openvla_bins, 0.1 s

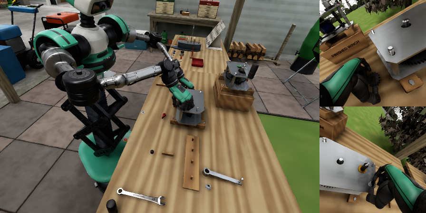R 105 12 774, -5 78 62, 88 33 -34, 10, tips 19 30 107, 18 65 109, 6 44 70, -10 42 63, -22 40 57. L 165 -53 1028, -9 89 45, -98 -16 11, 30, tips 16 -15 108, 16 -79 108, 6 -43 75, -10 -40 66, -21 -39 60. Base. Camera 1447, 5 -78 -62

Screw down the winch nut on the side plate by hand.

128 128 128 128 128 128 24 124 129 128 131 127 128 128 128 128 128 128 128 128 128 128 128 128 128 128 128 128 81 128 128 128 128 128 128 128 128 128 128 128 128 128 128 128 128 128 128
